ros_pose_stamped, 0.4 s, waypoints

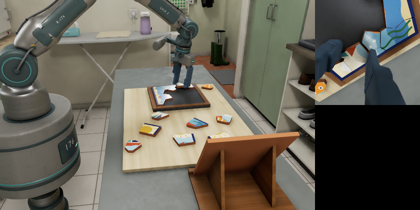R 545 352 923, -16 12 -98, -81 55 20, 45. Base. Camera 599 -777 1355, -11 89 -44, 99 12 -2
pose: {position: {x: 0.5455, y: 0.3520, z: 0.9235}, orientation: {x: 0.466, y: -0.879, z: -0.090, w: 0.045}}
gripper: {position: 0.0447}
base: {forward: 0.0000, left: 0.0000, turn_left: 0.000}

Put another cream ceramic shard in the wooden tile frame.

pose: {position: {x: 0.5435, y: 0.3559, z: 0.9084}, orientation: {x: 0.469, y: -0.877, z: -0.090, w: 0.046}}
gripper: {position: 0.0398}
base: {forward: 0.0000, left: 0.0001, turn_left: 0.000}
